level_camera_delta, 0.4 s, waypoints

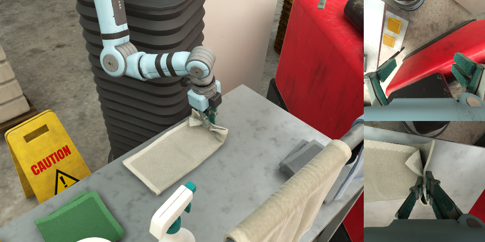R 70 671 684, 13 99 12, 67 -17 72, 6. L 451 450 1013, 0 100 0, 42 0 91, 120. Camera 714, -1 70 71, 100 1 0

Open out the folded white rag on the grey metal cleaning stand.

R512476513499502499530 L500500500
